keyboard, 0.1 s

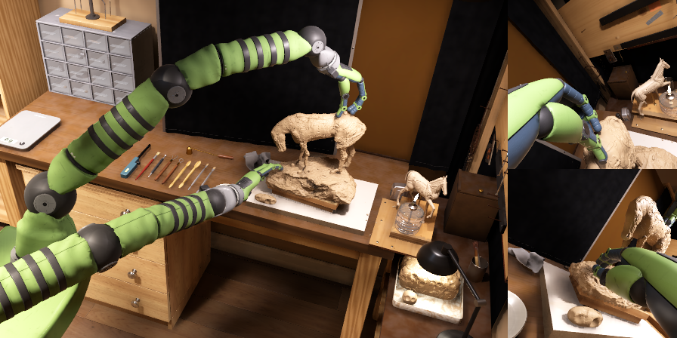R 78 1046 1295, 43 77 46, 52 -63 57, 22, tips 31 103 118, 26 138 133, 11 143 140. L 297 760 1332, 9 100 3, -92 9 -37, 25, tips 15 -21 147, 23 -61 144, 6 -61 144. Camera 1895, 3 59 81, 100 -5 0

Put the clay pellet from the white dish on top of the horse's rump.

R> r1 z3 middle -3 1 -2 L> a1 r9 s1 z24 thumb 0 6 0 index 0 -6 0 middle 0 -6 0
